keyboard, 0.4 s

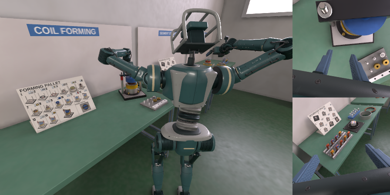R 571 154 1157, -2 47 88, 100 0 3, 110. L -167 350 1188, -3 98 18, 99 0 12, 42. Base. Camera 599, 1 43 90, 100 -2 0

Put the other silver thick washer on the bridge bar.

L> d51 f17 s33 q1
